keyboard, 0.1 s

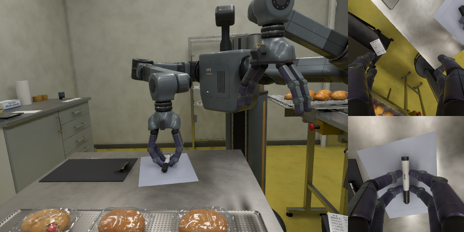R -43 324 811, 0 100 0, 100 0 -9, 12, tips 22 -16 176, 22 15 176, -22 16 176, -22 -16 176. L 265 120 674, 0 100 0, -63 0 77, 151, tips 22 88 176, 22 -88 176, -22 -88 176, -22 88 176. Camera 1192, -1 20 98, 100 5 0

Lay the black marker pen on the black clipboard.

R> a1 r10 w1 e1 x12
